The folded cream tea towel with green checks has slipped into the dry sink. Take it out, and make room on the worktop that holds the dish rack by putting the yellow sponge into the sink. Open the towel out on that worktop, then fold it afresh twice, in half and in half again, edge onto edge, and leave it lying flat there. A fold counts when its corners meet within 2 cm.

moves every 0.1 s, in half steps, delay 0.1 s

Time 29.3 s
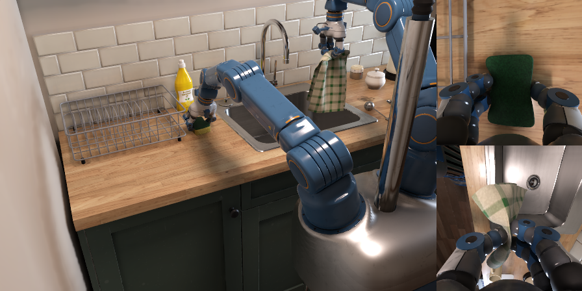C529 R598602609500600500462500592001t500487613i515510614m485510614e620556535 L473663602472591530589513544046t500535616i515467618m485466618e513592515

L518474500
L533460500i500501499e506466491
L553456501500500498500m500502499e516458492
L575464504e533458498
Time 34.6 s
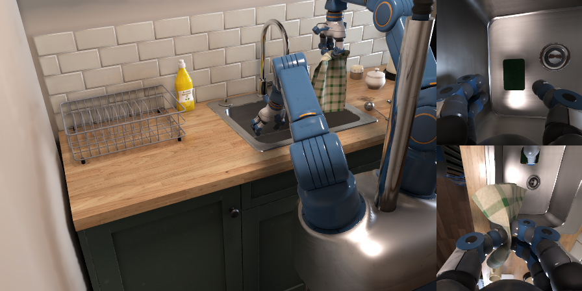C529 R598602609500600500462500592001t500487613i515510614m485510614e620556535 L540669608478593529591510540066t500545616i515457618m485456618e545586522

L490418467495500495500t500501500i500499500
L476436445491500494500
L464454427489500493500
L456464417488500491500
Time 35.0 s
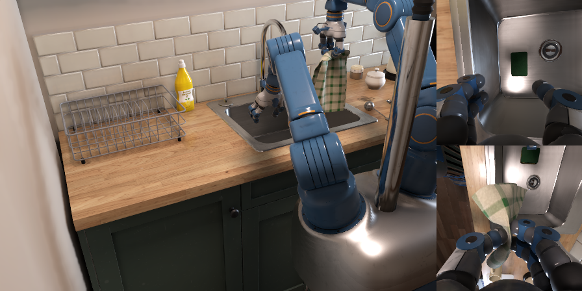C529 R598602609500600500462500592001t500487613i515510614m485510614e620556535 L537656599481595525592508540066t500545616i515456618m485456618e541574516

L454468411486500490500
R495500495500496500500 L454470409486500490500
R489500487500490500500 L454470411488500491500
R476500472500482500500 L452468410488500491500e450460436
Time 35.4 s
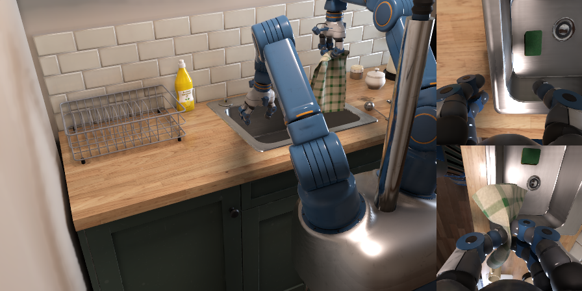C529 R597602608500600500458500591001t500487613i515510614m485510614e620555534 L525648577489598515592504539067t500545616i515456617m485456618e528558500

R464502460500474500500 L452468408486498490500
R456502452500468500500 L452470408486498490500
R455504450500466502500 L452472410486500490500
R455504450500466502500 L450472412488500491500
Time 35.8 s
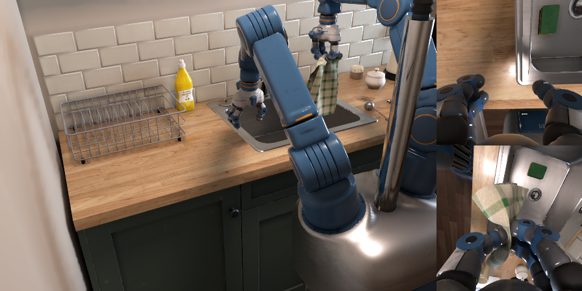C529 R588603598500600500439500579001t500487612i515510614m485510614e621550528 L515641557496600506592501539067t500545616i515456617m485456618e519550485

R455504450500466500500 L444474416489500493500
R453504449500464500500 L435482422493500496500
R453504449500464500500 L427488429497500497500
R455504450500466500500 L422492432
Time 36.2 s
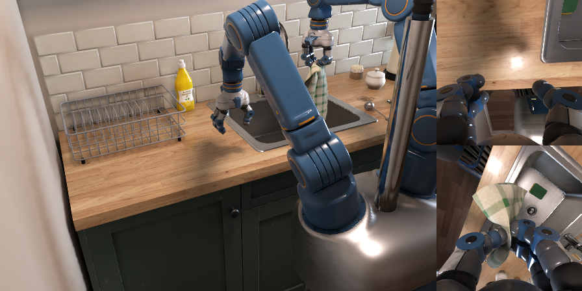C529 R579604588500600500421500562001t500487612i515510614m484510614e621547523 L503637541500600501592500538067t500545616i515456617m485456618e515547475

R455504450500466500500 L417494434498500500500
R453504449500466500500 L417494436
R453504449500466500500 L417494436
R455504450498464500500 L417494434
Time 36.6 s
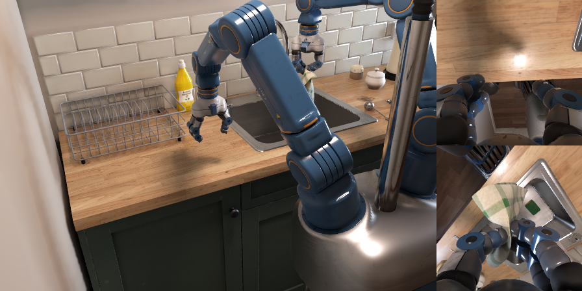C529 R567606575500600501407500536001t500487612i515510614m484510614e619544518 L482635525500600500592500538067t500545616i515456617m485456618e511545462

R455504450498464501500 L417494434
R452504451500466502500 L417494436
R450504453500466500500 L417494436
R445504456500466500500 L417494434
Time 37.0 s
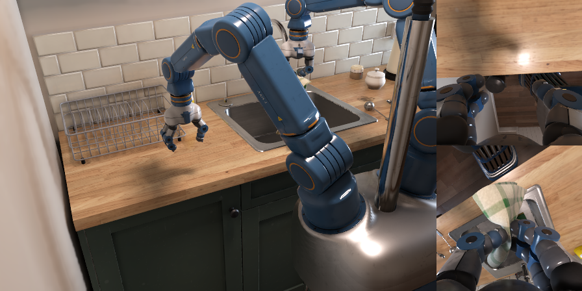C529 R556607564500600500400500509001t500487612i515510614m484510614e616544516 L463634510500600500592500538067t500545616i515456617m485456618e508546457

R440504461500466500500 L417494434
R434502467500464500500 L419494437
R431504469500464500500 L419496437
R429504470500466502500 L420496439
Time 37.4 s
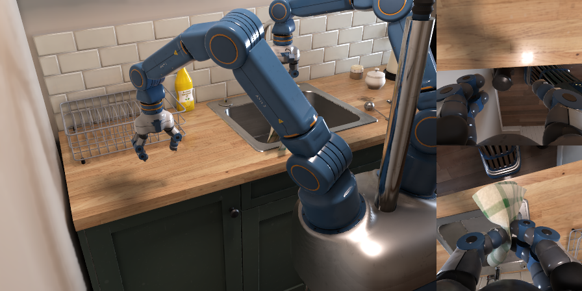C529 R541607557500600500402500481000t500487612i515510614m484510614e607546517 L445633496500600500592500538067t500545616i515456617m485456618e503549455

R431506471500468502500 L427494443
R431516471500476500500 L446494458
R433528471500484500500 L465498473
R435540472500490500500 L482500487
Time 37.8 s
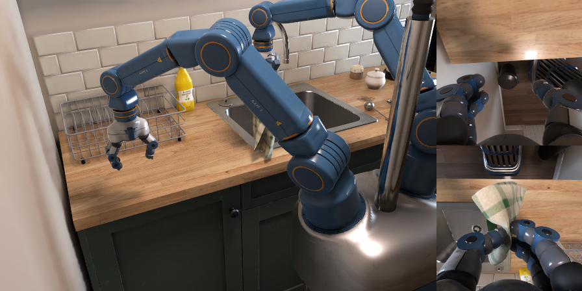C529 R526611550500600500407500463000t500487612i514510614m484510614e596552518 L432632487500600500592500538067t500545616i515456617m485456618e498552455

R437548472
R439552473 L502498499
R441554473
R440556475
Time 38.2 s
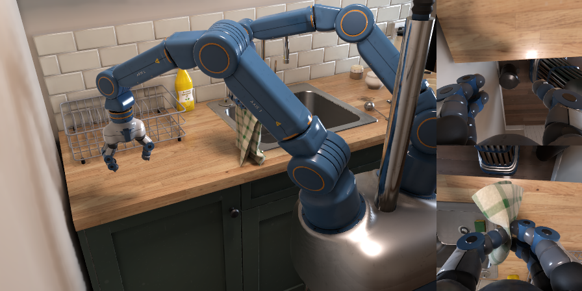C529 R512623544501600500408500461000t500487612i514510614m484510614e583560517 L432632486500600500592500539067t500545616i515456617m485456618e498552455

R440556475
R441556473
R441556473
R440556475
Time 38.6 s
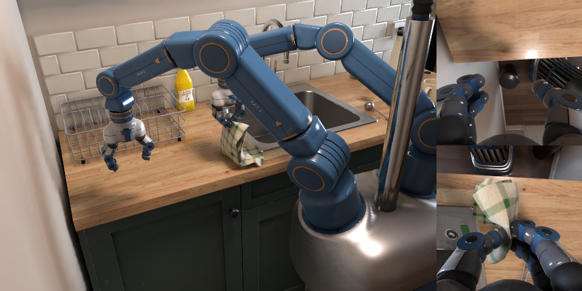C529 R500634539501600500408501461000t500487612i514510614m484510614e574568516 L432632486500600500592500539067t500545616i515456617m485456618e498552455

R440556475 L500500500
R440558475501500502500
R441556473501500504500
R441556473503500511500
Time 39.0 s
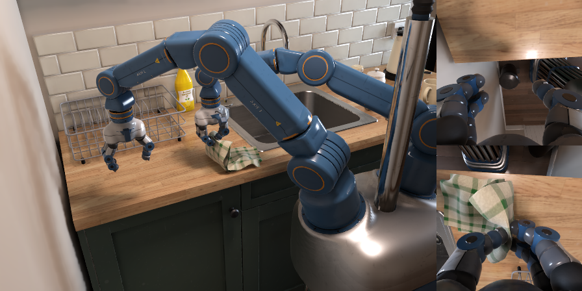C529 R486647533500600500408500461000t500487612i514510614m484510614e562584512 L432632486500600500592500539067t500545616i515456617m485456618e498552455

R440554475506500518500
R444546476507500520500
R449536479505500522500
R453526480505500520500
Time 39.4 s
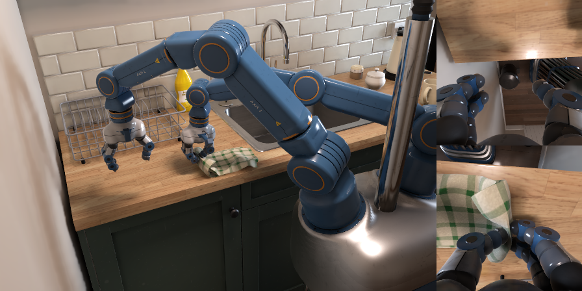C529 R472659527486599504409488461000t500487612i514510614m484510614e555596507 L432632486500600500592500539067t500545616i515456617m485456618e498552455

R459518482506500518500
R470512487503500515500
R481508493502500511500
R490502498
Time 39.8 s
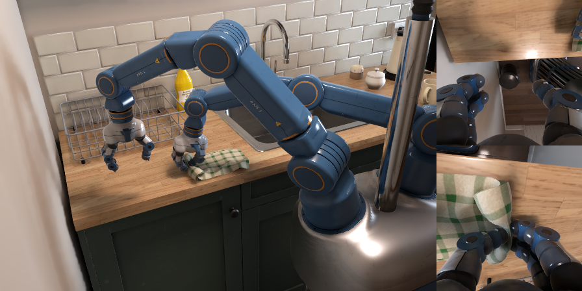C529 R465663524475597507410480461000t500487612i514510614m484510614e554598505 L432632486500600500592500539067t500545616i515456617m485456618e498552455

hold
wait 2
Rt500504497i501497498m501497498
Rt500491502i501511502m501511502
Rt500479504i501522503m501525503
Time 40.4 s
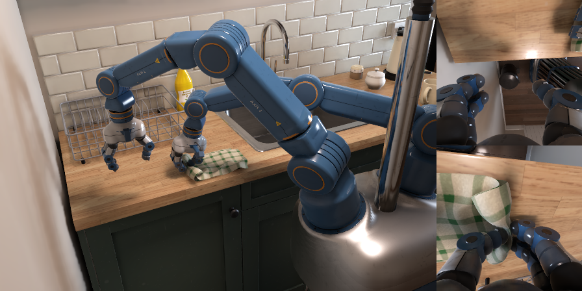C529 R465663524475596507410479461002t500486612i515511615m484512615e554598505 L432632486500600500592500539067t500545616i515456617m485456618e498552455

Rt500471504i500526503m501529503
Rt500476502
Rt500484500i500518500m500516500
hold
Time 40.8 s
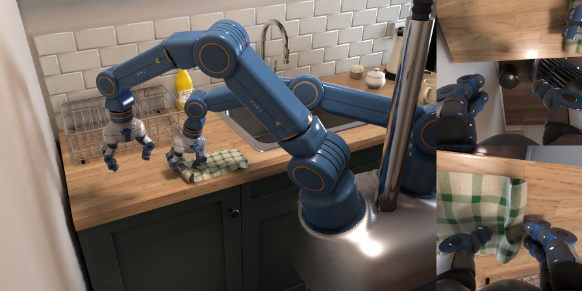C529 R465663524475596507410479461049t500462616i515532618m485536618e554598505 L432632486500600500592500539067t500545616i515456617m485456618e498552455

Rt500494500
Rt500495500i500504500
hold
hold
